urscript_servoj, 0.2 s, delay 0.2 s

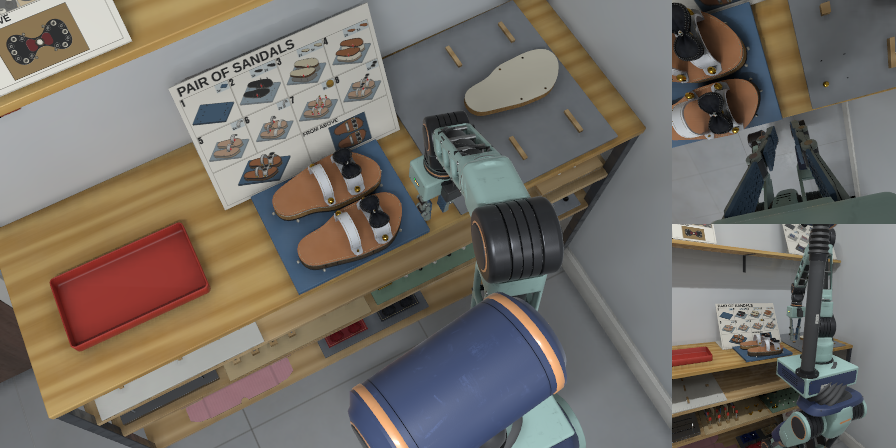R joints 14 5 -3 129 0 46 -17, 358 -98 116, 0 0 -100, 1 -100 0, 26. Torso joints 305. Base. Camera -124 277 1428, 38 -13 -92, -44 -90 -5
servoj([0.2434, 0.0908, -0.0445, 2.2508, 0.0017, 0.7962, -0.2962])
rq_move(207)
set_torso([0.305])
set_base([0.000, 0.000, 0.0000])

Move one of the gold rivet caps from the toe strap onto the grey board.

servoj([0.1405, 0.0482, 0.0339, 2.2947, -0.0001, 0.7991, -0.1144])
